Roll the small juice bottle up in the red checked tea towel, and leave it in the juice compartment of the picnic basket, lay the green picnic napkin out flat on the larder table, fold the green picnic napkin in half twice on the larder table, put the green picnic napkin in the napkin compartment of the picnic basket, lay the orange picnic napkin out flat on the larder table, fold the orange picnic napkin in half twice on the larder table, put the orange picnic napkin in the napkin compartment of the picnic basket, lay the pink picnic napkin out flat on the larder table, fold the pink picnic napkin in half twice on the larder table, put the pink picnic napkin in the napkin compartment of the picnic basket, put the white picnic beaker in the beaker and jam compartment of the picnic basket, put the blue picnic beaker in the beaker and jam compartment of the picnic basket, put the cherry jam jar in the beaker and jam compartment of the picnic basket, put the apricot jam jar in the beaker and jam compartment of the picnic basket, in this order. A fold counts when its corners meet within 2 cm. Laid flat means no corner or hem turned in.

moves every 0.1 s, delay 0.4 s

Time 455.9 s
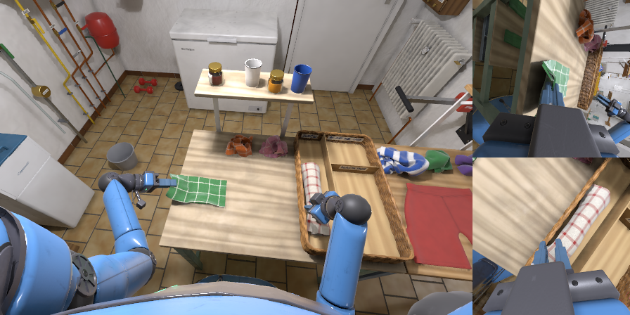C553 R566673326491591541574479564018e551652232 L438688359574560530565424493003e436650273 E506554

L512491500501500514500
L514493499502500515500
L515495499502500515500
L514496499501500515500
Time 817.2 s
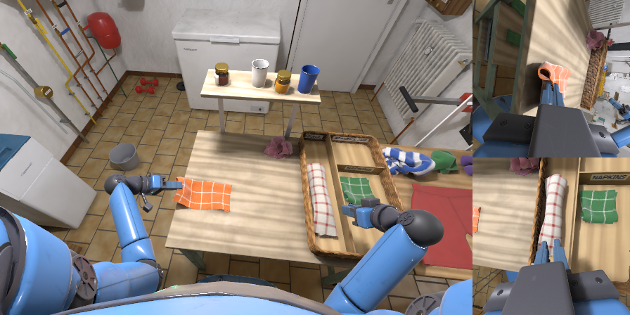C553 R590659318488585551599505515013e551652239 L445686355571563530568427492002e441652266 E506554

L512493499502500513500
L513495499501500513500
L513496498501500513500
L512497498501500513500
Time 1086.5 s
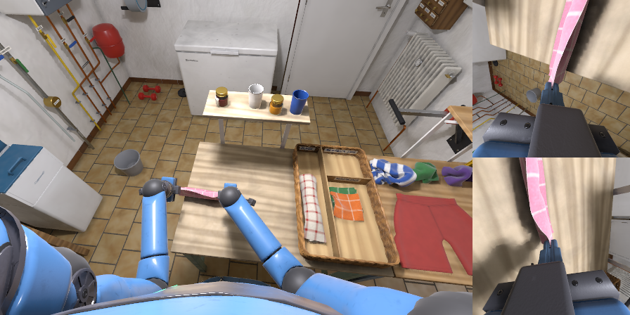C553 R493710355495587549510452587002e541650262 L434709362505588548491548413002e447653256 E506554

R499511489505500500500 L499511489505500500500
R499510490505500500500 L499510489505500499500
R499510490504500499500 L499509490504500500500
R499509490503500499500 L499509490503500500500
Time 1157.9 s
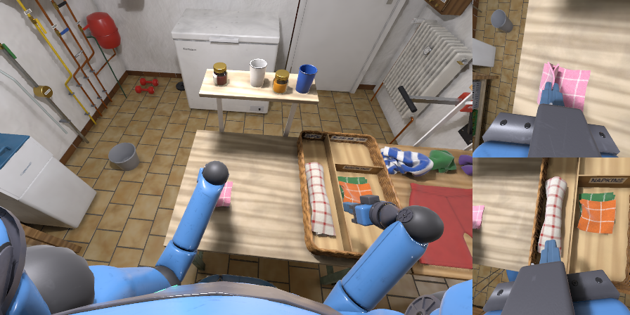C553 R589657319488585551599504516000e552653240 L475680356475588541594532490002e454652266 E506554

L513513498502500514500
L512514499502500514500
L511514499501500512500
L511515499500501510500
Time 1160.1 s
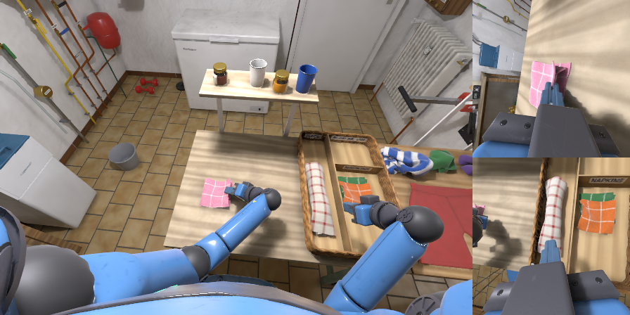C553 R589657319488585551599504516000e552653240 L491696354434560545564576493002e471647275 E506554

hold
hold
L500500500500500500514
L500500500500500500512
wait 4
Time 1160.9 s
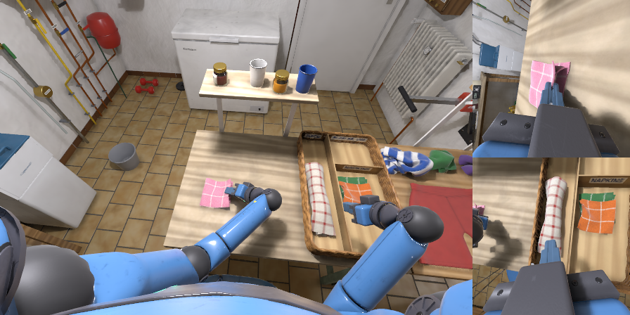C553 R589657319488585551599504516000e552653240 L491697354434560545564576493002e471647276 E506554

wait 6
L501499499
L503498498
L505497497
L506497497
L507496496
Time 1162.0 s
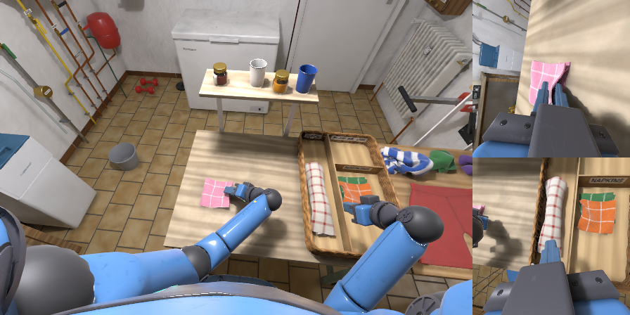C553 R589657319488585551599504516000e552653240 L491697354434560545564576493014e471647276 E506554

L507495496
L507494496
L507494496
L507492495
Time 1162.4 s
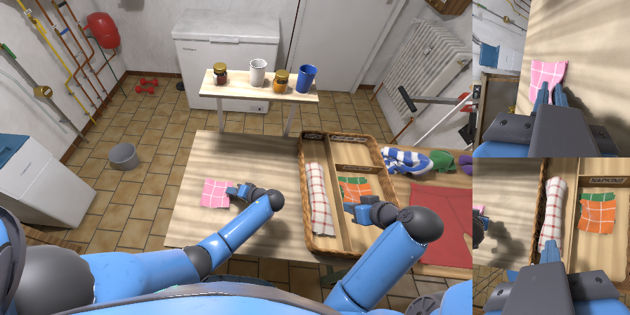C553 R589657319488585551599504516000e552653240 L493695353434560545564576493014e472647275 E506554

L507491495
L505492495
L504494496
L503496497
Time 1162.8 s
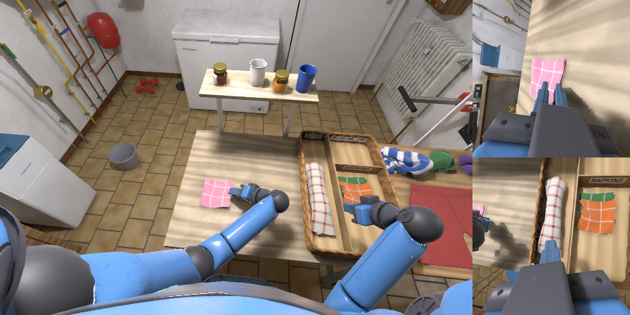C553 R589657319488585551599504516000e552653240 L497693351434560545564576493014e473646275 E506554

hold
L500499499
L500499500
hold
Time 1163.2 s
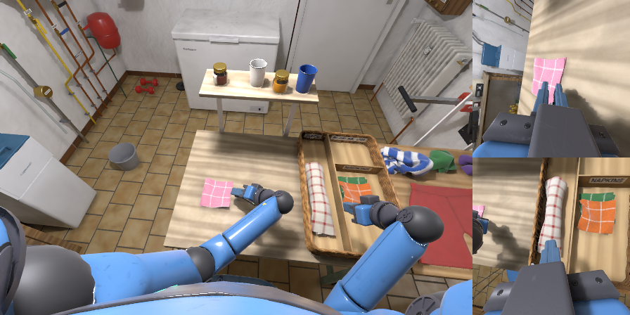C553 R589657319488585551599504516000e552653240 L499690349434560545564576493014e474646275 E506554

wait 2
L500500499500500500497
L499500499500500499500
L497499499499499496500
L495498499497498493500
L494497497496498489497
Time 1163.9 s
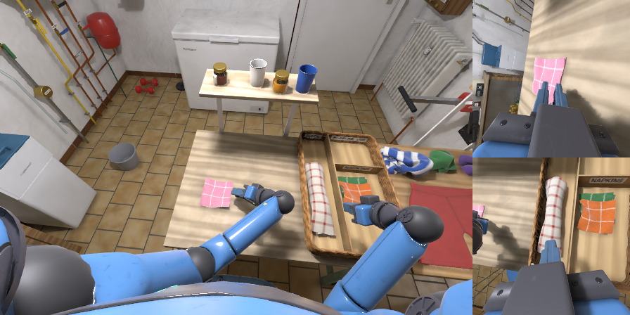C553 R589657319488585551599504516000e552653240 L499689349434560545564576493014e474646275 E506554

L492497496496497486500
L491497496495497485497
L490498496494497485500
L491500496494497485500
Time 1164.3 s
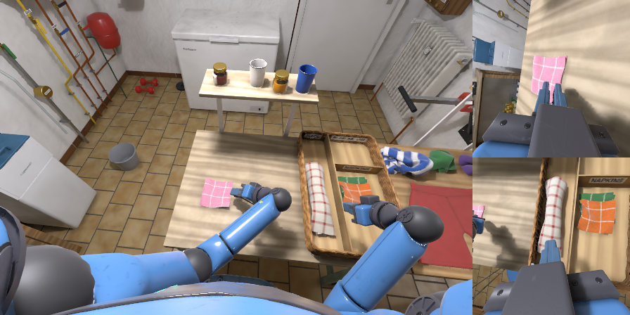C553 R589657319488585551599504516000e552653240 L497689348440569541572568491006e470648273 E506554

L492501496494498485500
L491501496493498486500
L492501496493497487500
L493501497495498489500
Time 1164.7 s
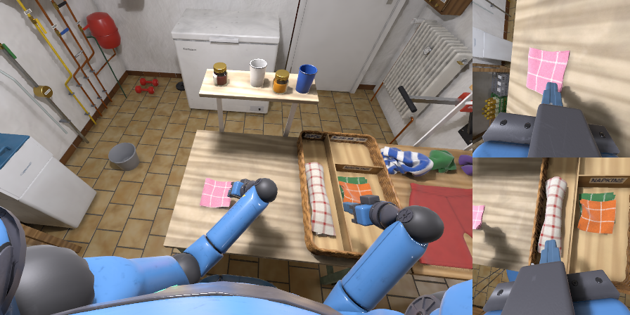C553 R589657319488585551599504516000e552653240 L493688346456584532587549490000e463650271 E506554

L495500498496499491500
L497500498498499495500
L499500498499499498500
hold
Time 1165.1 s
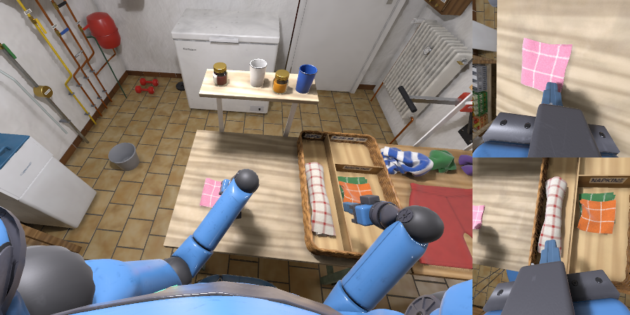C553 R589657319488585551599504516000e552653240 L490688345474594523595529489000e458651269 E506554

hold
L500500501
L498501501
L495502504500500498500
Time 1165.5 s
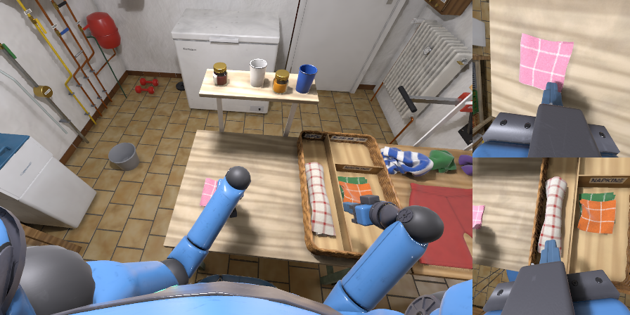C553 R589657319488585551599504516000e552653240 L489689344478596520596524490000e457651268 E506554

L491503506499500496500
L486505509498500495500
L482507512498500494500
L482507514498500494500
L483507514499500494500
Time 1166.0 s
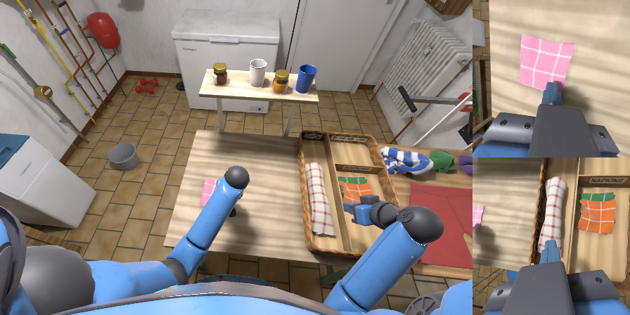C553 R589657319488585551599504516000e552653240 L487689345480596520597522489000e456651269 E506554

L483508513499500494500
L484509510499500496500
L488509507499500498500
L491509505
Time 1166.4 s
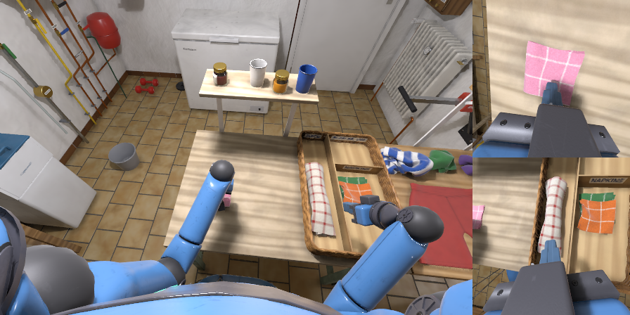C553 R589657319488585551599504516000e552653240 L481692350488598517598514489000e454651270 E506554

L494509503
L498509501
L499507500
L500504499
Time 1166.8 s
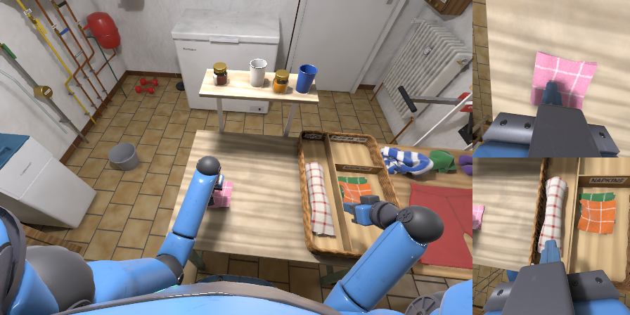C553 R589657319488585551599504516000e552653240 L474696355494599514599507489000e453651271 E506554

L500502499
hold
L500500500
hold
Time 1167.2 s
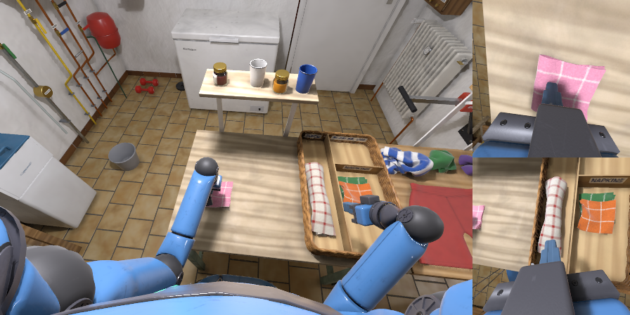C553 R589657319488585551599504516000e552653240 L473700356494599515599507489000e452651271 E506554

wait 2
L500501500
hold
L500501500
L500501500
hold
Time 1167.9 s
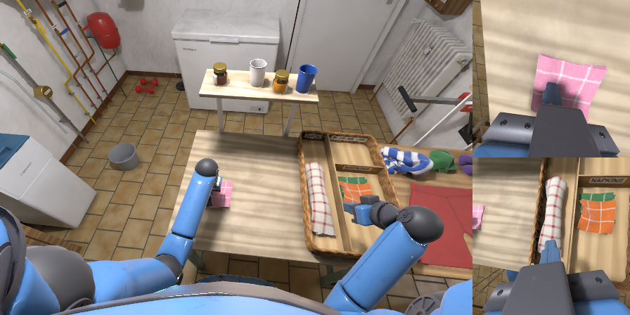C553 R589657319488585551599504516000e552653240 L473701355494599515599507489000e452651271 E506554

hold
hold
L499500500
L498501500
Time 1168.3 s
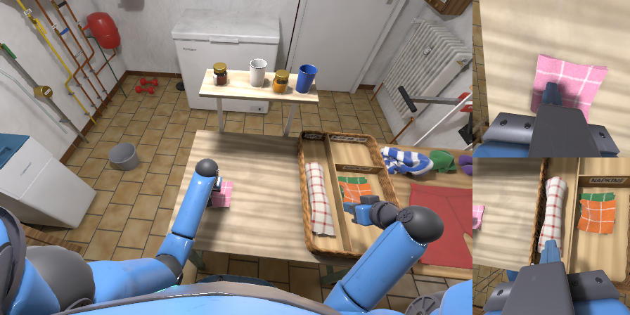C553 R589657319488585551599504516000e552653240 L473701355494599515599507489000e452651271 E506554

L495502501
L492502501
L488502501
L484501501
L482501501
L482501502
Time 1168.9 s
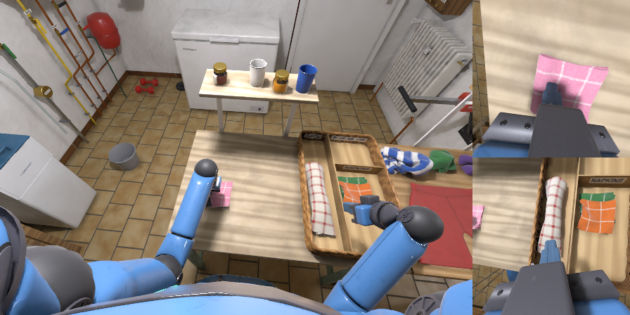C553 R589657319488585551599504516000e552653240 L472701356494599515599507489000e452651271 E506554

L482501502
L482500501
L481500501
L481501501
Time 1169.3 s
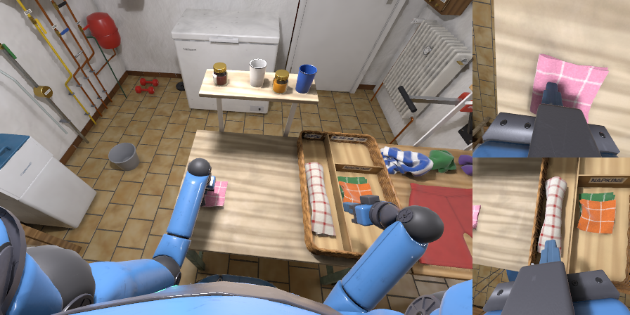C553 R589657319488585551599504516000e552653240 L465701357495599515599507489000e451651270 E506554

L482500501500499500500
L482500501
L482501502
L482500502
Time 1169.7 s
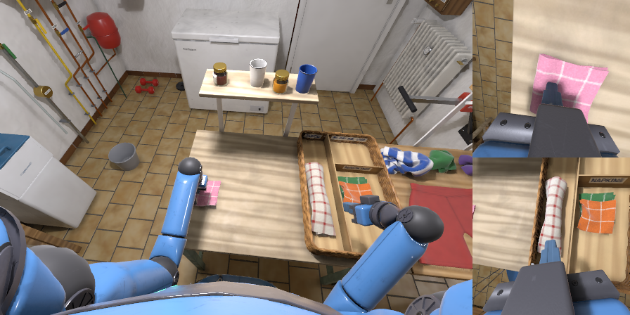C553 R589657319488585551599504516000e552653240 L458701357495599515599507489000e449651270 E506554

L483500502
L484500502
L487500501
L490500501
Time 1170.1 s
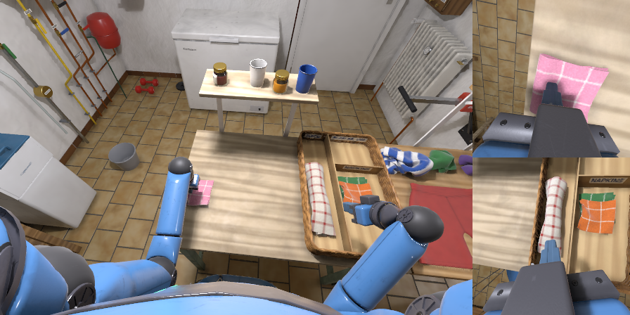C553 R589657319488585551599504516000e552653240 L450701358495599514599507490000e448651270 E506554

L494500501
L498501501
hold
hold
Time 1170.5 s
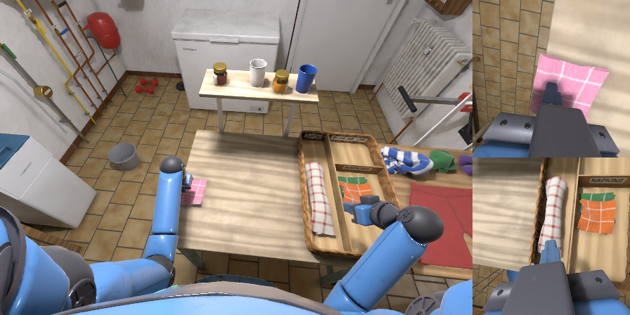C553 R589657319488585551599504516000e552653240 L442701359495599514599507489000e447651271 E506554

hold
L499500500
L499498500
L500495500
L500491500
L500489500
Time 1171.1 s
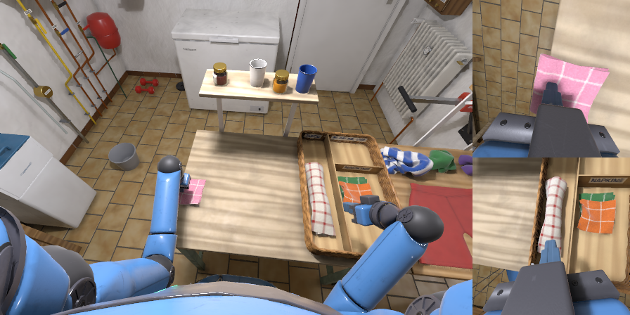C553 R589657319488585551599504516000e552653240 L441701359495599514599507490000e447651271 E506554

L500491500
L500493500
hold
hold
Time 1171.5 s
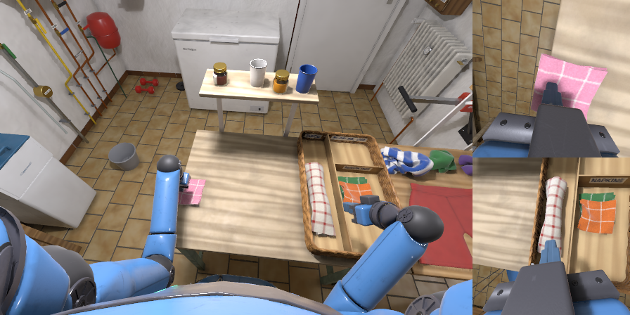C553 R589657319488585551599504516000e552653240 L441699359494599514599507490000e447651271 E506554

L500499500
hold
hold
hold
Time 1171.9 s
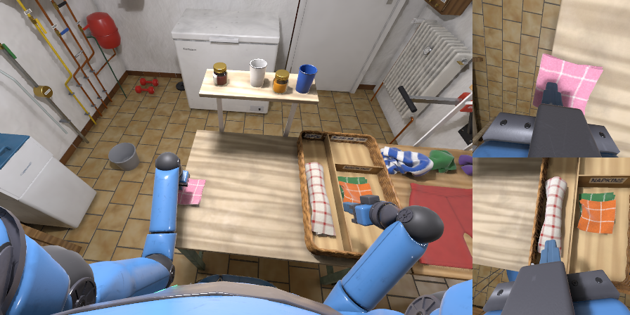C553 R589657319488585551599504516000e552653240 L441696359494599515599507490000e447651271 E506554

L499500500500500499538
L499500500501500498500
L497499500501500496500
L495498500500500493500
L492498500500500489500
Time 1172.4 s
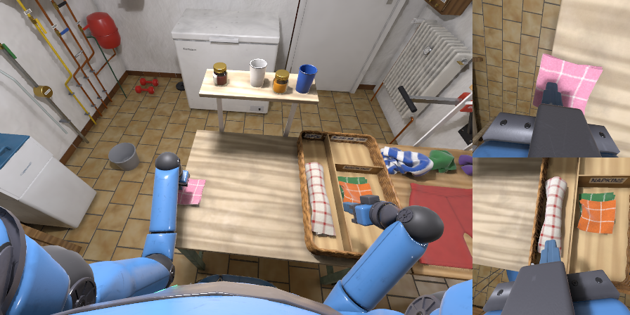C553 R589657319488585551599504516000e552653240 L441696359494599515599507490000e447651272 E506554

L489498500501500486500
L488497500501500485500
L488496500501500484500
L489497500501499483500
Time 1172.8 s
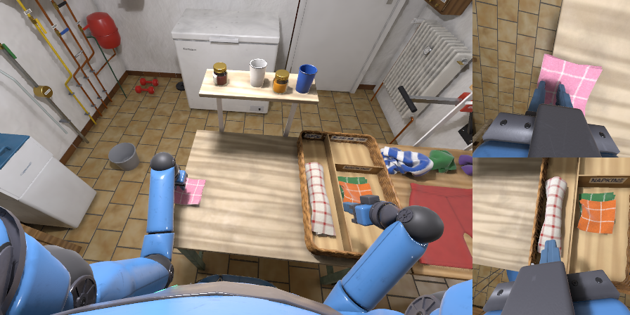C553 R589657319488585551599504516000e552653240 L439696359503599515599498489038e445651272 E506554

L489497500500499483500
L490498500500500484500
L493500501500500485500
L495501501499499484500
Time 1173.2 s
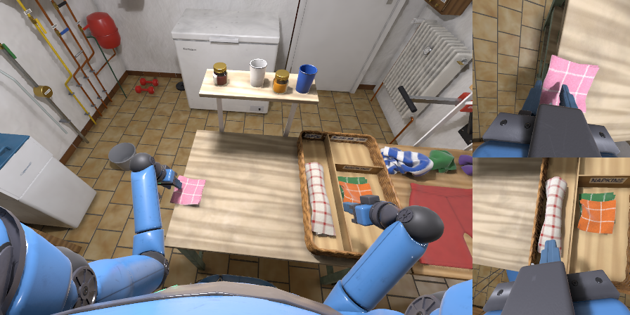C553 R589657319488585551599504516000e552653240 L435695359524596516597478489038e442651273 E506554

L496501501499499483500
L496502501500499484500
L497503501500499484500
L498503501499500484500
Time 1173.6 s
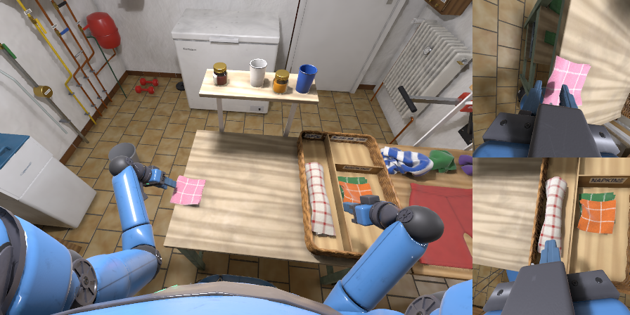C553 R589657319488585551599504516000e552653240 L431694359547587516588454490038e437649277 E506554

L498503501499500484500
L499506501499499484500
L500509500499499484500
L502511500499499485500
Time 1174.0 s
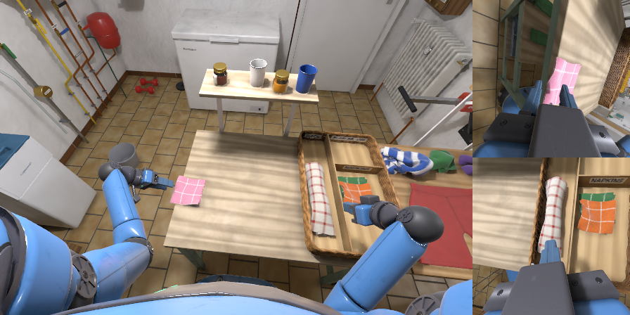C553 R589657319488585551599504516000e552653240 L429695360567572516574433492038e431647282 E506554

L503512499499499486500
L503510499499499488500
L501506499499499492500
L500503499499500496500
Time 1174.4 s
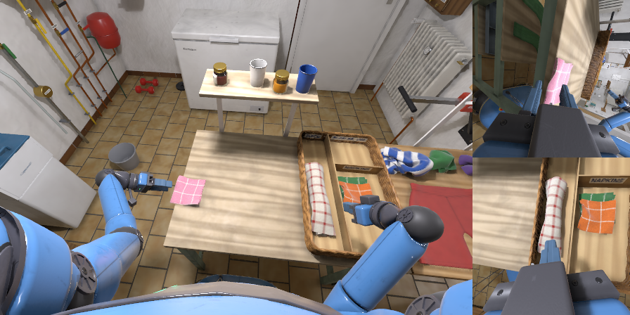C553 R589657319488585551599504516000e552653240 L429698360583553516555416494038e424643288 E506554

L501502499500500498500
hold
hold
hold
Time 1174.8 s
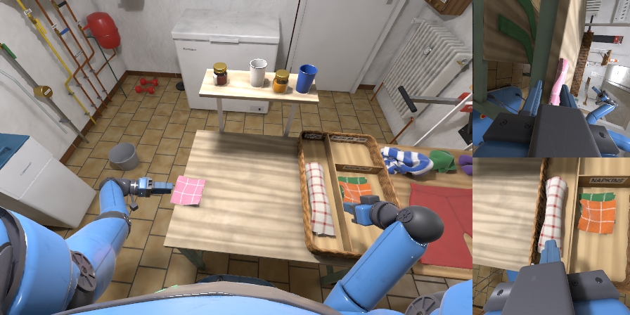C553 R589657319488585551599504516000e552653240 L430702360591537516539408496038e416636297 E506554

hold
L500499500
L502498500
L504497500
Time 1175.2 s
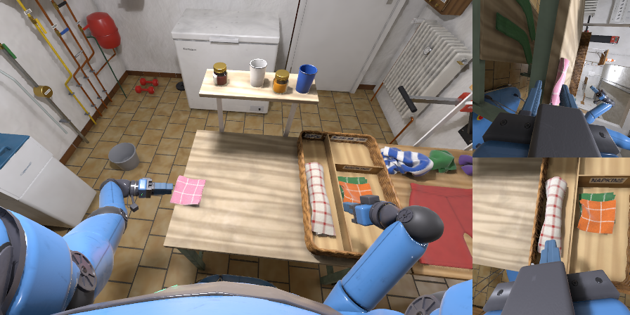C553 R589657319488585551599504516000e552653240 L430703360592536516537407496038e415634299 E506554

L507497499
L510497499
L512498499
L511499499
L509499499500500500500
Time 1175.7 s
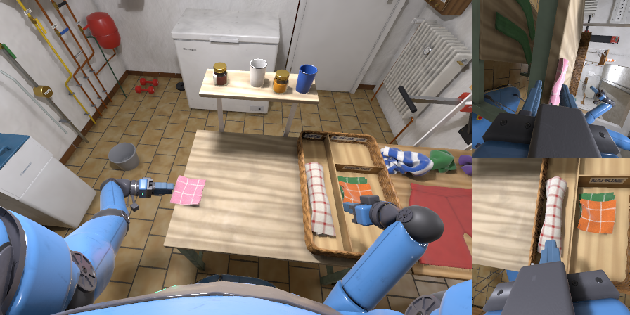C553 R589657319488585551599504516000e552653240 L431702360592536516537407496038e416636297 E506554

L507499499
L504499499
L502500499
hold
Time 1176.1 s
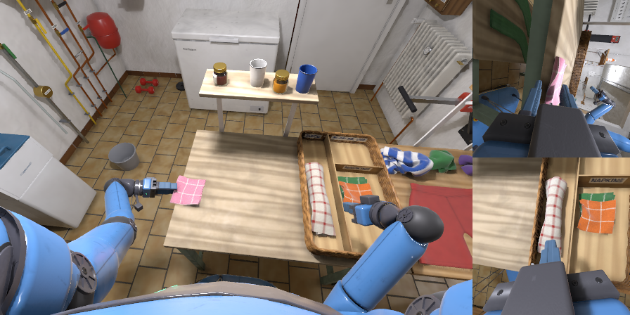C553 R589657319488585551599504516000e552653240 L435701360592536516537407496038e421640293 E506554

hold
L500499500500500500496
L499499500
L499499500500500500496
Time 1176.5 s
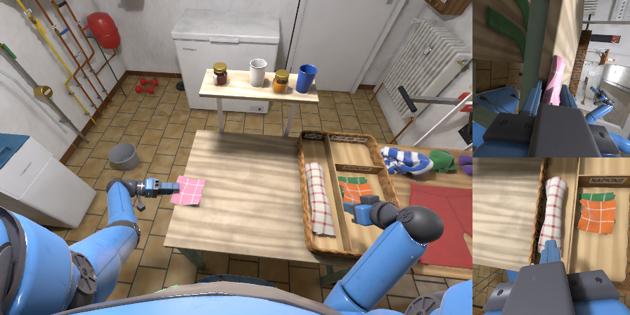C553 R589657319488585551599504516000e552653240 L437701359592536516537407496038e423641292 E506554

hold
L499499499
L499499499500500500496
L499500500
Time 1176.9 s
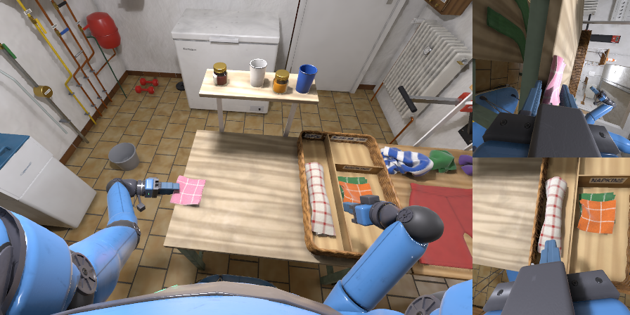C553 R589657319488585551599504516000e552653240 L437701359592536516537407496038e423641291 E506554

L499500500500500500496
hold
L500500500500500500496
hold
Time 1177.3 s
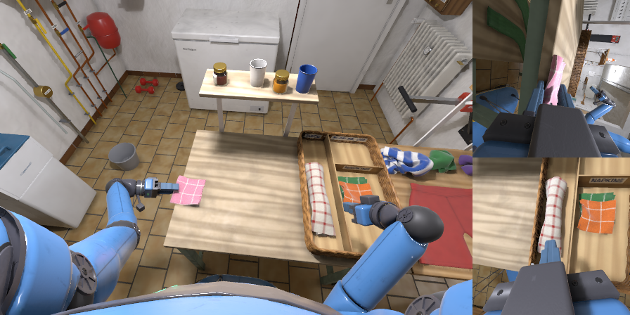C553 R589657319488585551599504516000e552653240 L437701359592536516537407496030e423641291 E506554

L500499500500500500496
hold
L500500500500500500496
hold
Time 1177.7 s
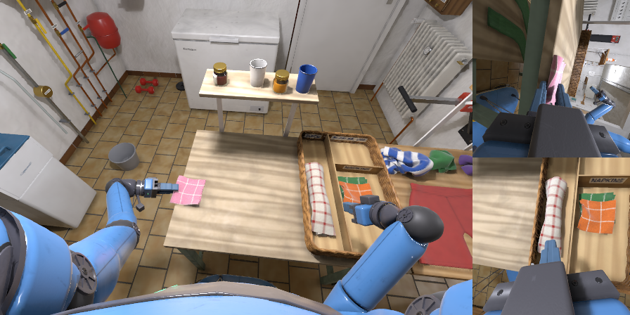C553 R589657319488585551599504516000e552653240 L437701359592536516537407496022e422641292 E506554

L500500500500500500496
hold
L500499500500500500497
hold
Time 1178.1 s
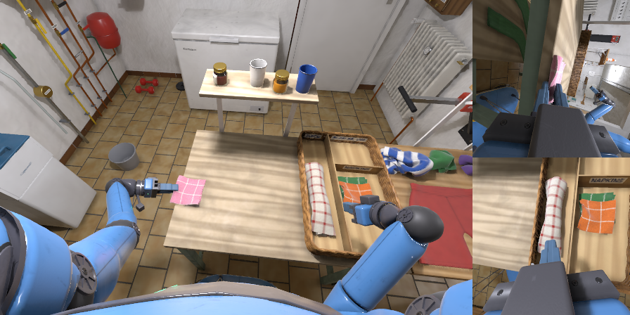C553 R589657319488585551599504516000e552653240 L437701359592536516537407496014e422641292 E506554

L500500499500500500497
hold
L500500500
hold
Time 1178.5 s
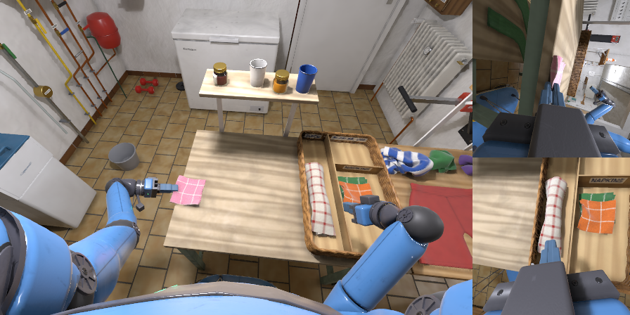C553 R589657319488585551599504516000e552653240 L437701359592536516537407496005e422641292 E506554

hold
L501499500500500500505
L501498500500500501500
L501497500500500502500
L501495500500500503500
L501491500500500504500
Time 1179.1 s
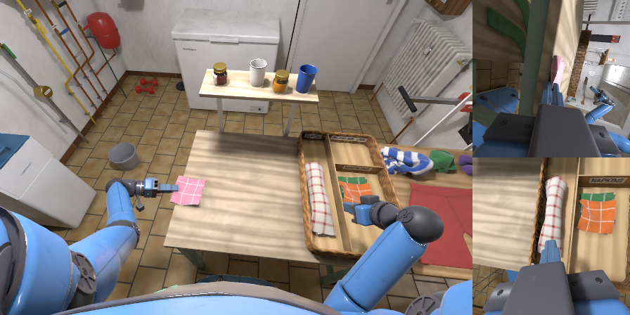C553 R589657319488585551599504516000e552653240 L437701359592536516537407496003e422641292 E506554

L502488499501500505500
L502486500501500506500
L503486501501500507500
L504485501502500508500
